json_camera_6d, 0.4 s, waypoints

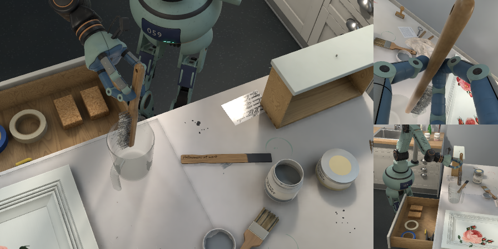R -114 -63 974, 56 81 -16, -80 48 -37, 6, tips 0 -17 146, 8 4 144, -2 6 141. Camera 1290, 5 -53 -85
{"arm": {"position": [-0.114, -0.063, 0.974], "rotation": [0.227, -0.340, -0.913, -0.796, 0.475, -0.374], "gripper": 0.006, "thumb": [0.000, -0.017, 0.146], "index": [0.008, 0.004, 0.144], "middle": [-0.002, 0.006, 0.141]}}

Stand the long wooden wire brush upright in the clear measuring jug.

{"arm": {"position": [-0.105, -0.052, 1.001], "rotation": [0.224, -0.241, -0.944, -0.809, 0.494, -0.318], "gripper": 0.025, "thumb": [-0.002, 0.015, 0.124], "index": [-0.013, -0.020, 0.123], "middle": [0.020, -0.012, 0.118]}}
